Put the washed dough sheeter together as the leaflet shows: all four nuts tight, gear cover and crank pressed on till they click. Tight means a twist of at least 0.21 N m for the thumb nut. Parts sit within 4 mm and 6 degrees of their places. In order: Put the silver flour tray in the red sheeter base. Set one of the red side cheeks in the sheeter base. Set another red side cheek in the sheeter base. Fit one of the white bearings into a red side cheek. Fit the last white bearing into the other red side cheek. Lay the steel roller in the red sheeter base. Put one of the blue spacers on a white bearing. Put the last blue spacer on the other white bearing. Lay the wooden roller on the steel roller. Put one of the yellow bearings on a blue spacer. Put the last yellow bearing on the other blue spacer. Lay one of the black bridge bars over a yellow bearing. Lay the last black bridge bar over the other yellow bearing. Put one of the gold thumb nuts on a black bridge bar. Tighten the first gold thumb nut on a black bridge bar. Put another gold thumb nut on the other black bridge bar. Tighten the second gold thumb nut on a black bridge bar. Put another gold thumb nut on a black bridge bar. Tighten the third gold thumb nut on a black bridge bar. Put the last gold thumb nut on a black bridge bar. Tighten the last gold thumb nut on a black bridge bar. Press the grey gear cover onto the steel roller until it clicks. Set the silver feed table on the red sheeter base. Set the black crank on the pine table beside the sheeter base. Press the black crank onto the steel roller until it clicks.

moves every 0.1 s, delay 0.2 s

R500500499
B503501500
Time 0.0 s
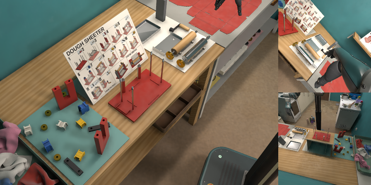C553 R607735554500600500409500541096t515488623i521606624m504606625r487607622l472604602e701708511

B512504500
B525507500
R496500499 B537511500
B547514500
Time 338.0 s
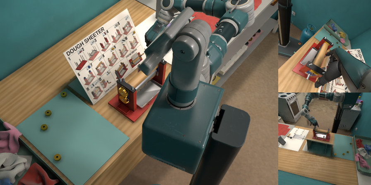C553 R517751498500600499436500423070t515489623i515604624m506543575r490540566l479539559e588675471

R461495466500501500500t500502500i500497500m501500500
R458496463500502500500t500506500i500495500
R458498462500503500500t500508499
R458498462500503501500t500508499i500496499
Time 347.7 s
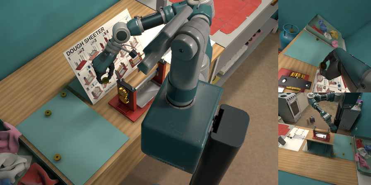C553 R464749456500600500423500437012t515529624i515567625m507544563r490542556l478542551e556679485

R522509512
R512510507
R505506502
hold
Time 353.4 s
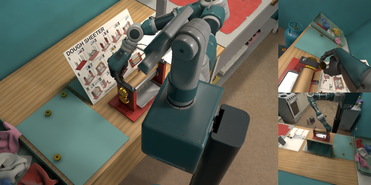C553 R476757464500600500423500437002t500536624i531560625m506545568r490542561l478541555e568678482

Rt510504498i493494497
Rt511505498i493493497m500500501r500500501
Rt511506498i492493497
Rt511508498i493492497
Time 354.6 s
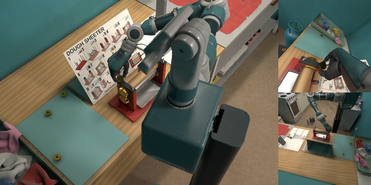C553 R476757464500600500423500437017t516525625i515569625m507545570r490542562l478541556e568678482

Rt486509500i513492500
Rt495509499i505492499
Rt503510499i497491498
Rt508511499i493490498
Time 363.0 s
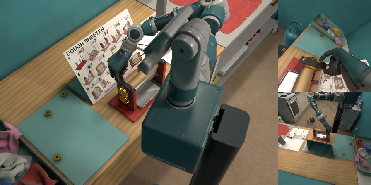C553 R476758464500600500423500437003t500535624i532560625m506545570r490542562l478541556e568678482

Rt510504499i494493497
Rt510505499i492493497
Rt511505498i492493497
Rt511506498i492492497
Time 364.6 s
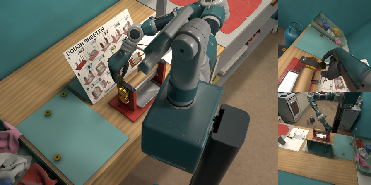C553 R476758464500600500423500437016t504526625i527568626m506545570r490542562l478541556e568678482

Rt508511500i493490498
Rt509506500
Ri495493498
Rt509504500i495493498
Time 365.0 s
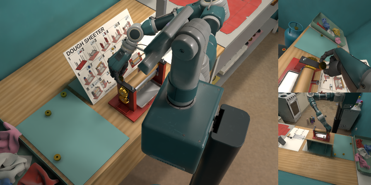C553 R476758464500600500423500437002t500536624i530560625m506545570r490542562l478541556e568678482

Rt510504499i494494497
Rt511504498i493494497
Rt512505498i493493497
Rt512507498i493492497
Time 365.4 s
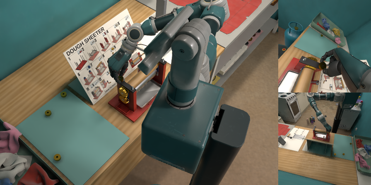C553 R476758464500600500423500437005t503534625i528561626m506545570r490542562l478541556e568678482

Rt510508497i493491497
Rt509510497
Rt504500500i496500500
Rt503497500i498503500
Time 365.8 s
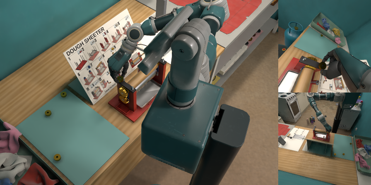C553 R476758464500600500423500437012t511529625i520565626m506545570r490542562l478541556e568678482

Rt502496500i499504500
Rt498497500i503503500
Rt490500500i509500500
Rt484504500i515496500
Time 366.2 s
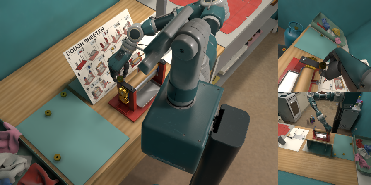C553 R476758464500600500423500437017t517525624i515569625m507545570r490542562l478541556e568678482

Rt484508500i515492500
Rt491509499i508492499
Rt500510499i500491498
Rt507510499i494490498
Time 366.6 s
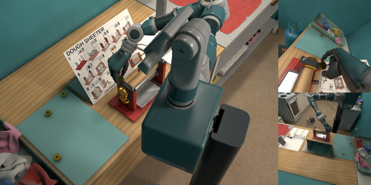C553 R476758464500600500423500437013t501527625i530566626m506545570r490542562l478541556e568678482

Rt509509499i494490498
Rt509505500i495492498
Ri495493498
Rt510504499i494494497
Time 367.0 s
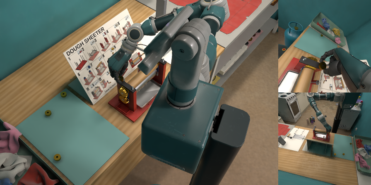C553 R476758464500600500423500437003t500535624i530560625m506545570r490542562l478541556e568678482

Rt511504499i492494497
Rt512505498i492494497
Rt512506498i492493497
Rt512508497i493491497
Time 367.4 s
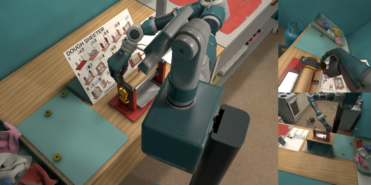C553 R476758464500600500423500437007t503532624i527563626m506545570r490542562l478541556e568678482

Rt511510497i495490497
hold
Rt503498500i498501500
Rt502496500i499504500
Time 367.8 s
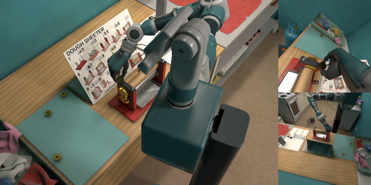C553 R476758464500600500423500437013t512528624i517566625m506545570r490542562l478541556e568678482

Rt500496500i500504500
Rt494498500i506502500
Rt487502500i513497500
Rt484507500i516493500
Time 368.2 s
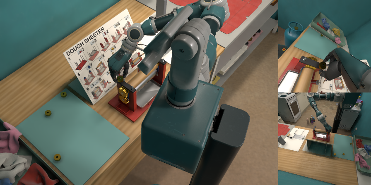C553 R476758464500600500423500437018t516525624i515570625m507545570r490542562l478541556e568678482

Rt488509500i511491500
Rt496509500i503492499
Rt505510499i497490498
Rt509511499i494489497
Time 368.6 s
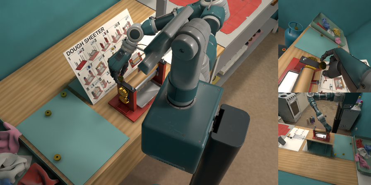C553 R476758464500600500423500437011t499529625i532564626m506545570r490542562l478541556e568678482

Rt509506500i494492498
Rt509505500
Rt509504499i493493497
Rt510505498i493493497
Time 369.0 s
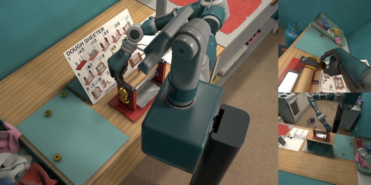C553 R476758464500600500423500437003t501535624i531561625m506545570r490542562l478541556e568678482

Rt510505498i492493497
Rt511506498i492492497
Rt511507498i493491497
Rt510509497i494490497
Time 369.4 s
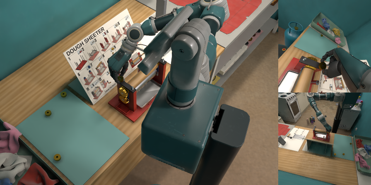C553 R476758464500600500423500437009t506531624i525564626m506545570r490542562l478541556e568678482

Rt508510497i497490497
Rt503499499i497500499
Rt502496500i499503500
R501499498t501495500i500504500
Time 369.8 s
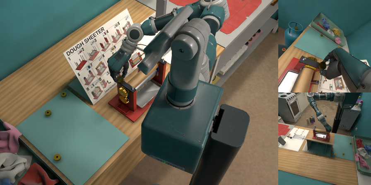C553 R476758464500600500423500437012t515529624i516566626m506545570r490542562l478541556e568678482

Rt496497500i504503500
Rt489500500i511499500
Rt483505500i515495500
Rt485508500i514492500
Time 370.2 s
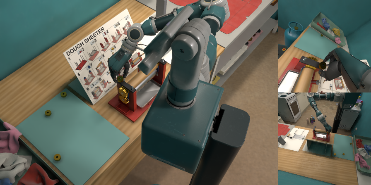C553 R477758464500600500423500437019t516524624i516570625m506545570r490542562l478541556e568678482

Rt493509500i507492499
Rt502510499i499491498
Rt508511499i494490498
Rt509507500i494492498
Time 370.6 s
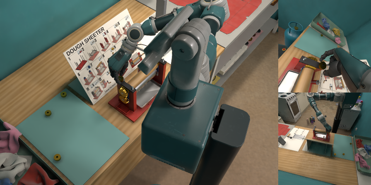C553 R476758464500600500423500437008t498531625i533563625m506545570r490542562l478541556e568678482

Rt508504500
Rt508504500i494493498
Rt509504499i493494498
Rt510504498i492494497
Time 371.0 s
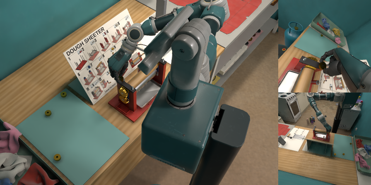C553 R476758464500600500423500437003t502535625i530560625m506545570r490542562l478541556e568678482

Rt512505498i493494497
Rt512507498i493493497
Rt511508497i494491497
Rt509509497i495490497
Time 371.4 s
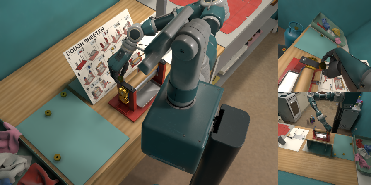C553 R476758464500600500423500436010t507530624i523564626m506545570r490542562l478541556e568678482

Rt504500500i496500500
Rt503498500i498502500
Rt502496500i499504500
Rt499497499i502503499
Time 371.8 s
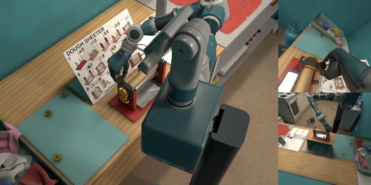C553 R476758464500600500423500437013t515528624i516566625m506545570r490542562l478541556e568678482

R500500498t491499500i508501500
Rt485503500i514497500
Rt483508500i515493500
Rt490509500i510491500
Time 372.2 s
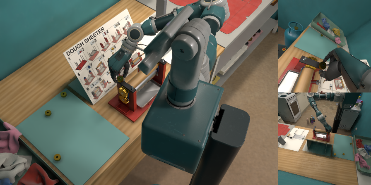C553 R476758464500600500423500437019t514524624i518570625m506545570r490542562l478541556e568678482

Rt499509500i502491499
Rt506510499i495490498
Rt508510499i493490497
Rt508506500i494492498
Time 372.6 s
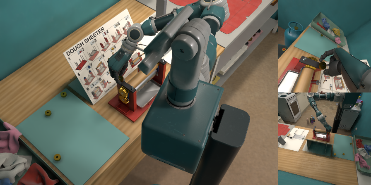C553 R476758464500600500423500437005t499533625i533561625m506545570r490542562l478541556e568678482

Rt509505500i495493498
Rt510505499i494494497
Rt511505498i493494497
Rt511505498i492494497
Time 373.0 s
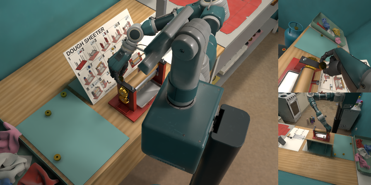C553 R476758464500600500423500437004t501534625i530560626m506545570r490542562l478541556e568678482

Rt512506498i492493497
Rt512508497i493491497
Rt511510497i495490497
Ri497490497
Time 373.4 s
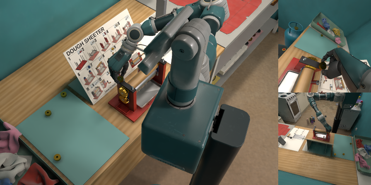C553 R476758464500600500423500437011t508529625i522565626m506545570r490542562l478541556e568678482

Rt504499500i498501500
Rt502496500i498504500
Ri500504500
Rt495498500i505502500
